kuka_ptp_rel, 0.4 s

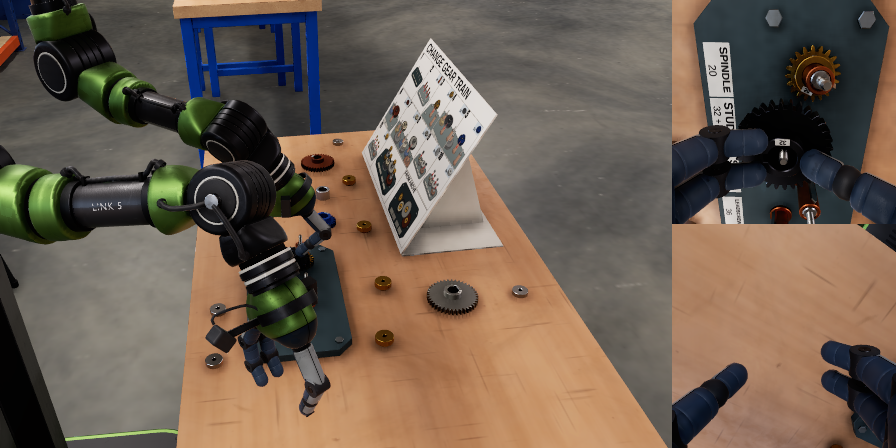R joints 19 -4 105 -23 -68 -143, 456 -395 130, 0 0 -100, -59 80 0, 52, tips 0 -35 145, 12 34 147, -12 34 147. L joints -39 5 84 -26 -58 -136, 470 -44 66, -1 -1 -100, 100 -5 -1, 20, tips 0 19 129, 12 -18 131, -12 -18 130. Torso joints 845. Base. Camera 469 -949 698, 7 84 -53, 99 -10 -2

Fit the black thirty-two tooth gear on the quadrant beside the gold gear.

R: GRIP(52.9)
L: PTP_REL {A1 0.14, A2 0.05, A3 -0.48, A4 -0.05, A5 0.45, A6 0.08}
L: GRIP(5.0)
L: SET_thumb({thumb_x 0.0, thumb_y 1.0, thumb_z 1.8})
